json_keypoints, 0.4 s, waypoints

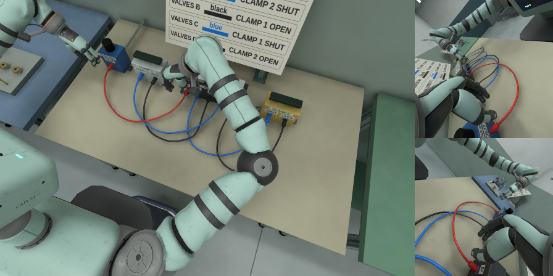R 568 -99 133, 1 -1 -100, 3 100 -1, 25, tips 13 21 104, 20 58 106, 6 58 105. L 575 222 133, 1 0 -100, 2 100 0, 25, tips 13 -20 105, 20 -58 105, 5 -58 106. Base. Camera 237 -321 687, 35 12 -93, 33 -94 0
{"right": {"points": [566.9, -98.4, 252.8, 567.2, -121.6, 132.9, 568.4, -76.8, 132.6], "thumb": [13.1, 20.7, 104.1], "index": [20.1, 58.1, 105.6], "middle": [5.8, 58.0, 105.3]}, "left": {"points": [573.8, 221.3, 252.6, 575.3, 244.3, 132.7, 574.3, 199.0, 132.5], "thumb": [13.1, -20.2, 104.7], "index": [20.1, -58.2, 105.5], "middle": [5.3, -58.1, 105.5]}, "base": [0.0, 0.0, 0.000]}

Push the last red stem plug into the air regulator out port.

{"right": {"points": [530.4, -97.5, 272.1, 529.7, -120.3, 152.2, 530.8, -75.6, 152.0], "thumb": [13.4, 20.1, 104.2], "index": [20.1, 57.9, 104.9], "middle": [6.3, 58.1, 105.2]}, "left": {"points": [538.4, 223.1, 270.9, 538.8, 245.7, 150.9, 537.7, 200.3, 150.9], "thumb": [13.0, -20.3, 104.7], "index": [20.8, -58.6, 105.8], "middle": [5.9, -58.9, 105.4]}, "base": [0.2, 0.0, 0.000]}
